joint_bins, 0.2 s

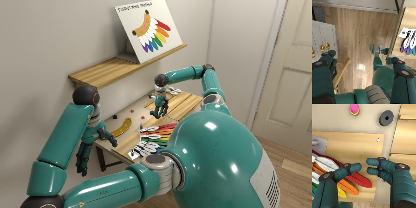R joints 97 89 -53 130 -81 90 -27, 412 -246 40, 1 3 -100, 6 -100 -3, 9, tips 0 -14 130, 12 13 131, -12 13 131. L joints 111 102 -27 130 -44 115 -19, 299 288 235, 0 0 -100, 0 -100 0, 126, tips 0 75 145, 12 -74 147, -12 -74 147. Torso joints 312. Base. Camera -172 605 774, 50 -69 -53, -82 -58 -2

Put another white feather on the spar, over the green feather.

117 147 130 112 129 122 97 20 128 128 128 128 128 128 128 128 128 128 128 128 128 128 128 128 255 128 128 128 128 128 128 128 128 128 128 128 128 128
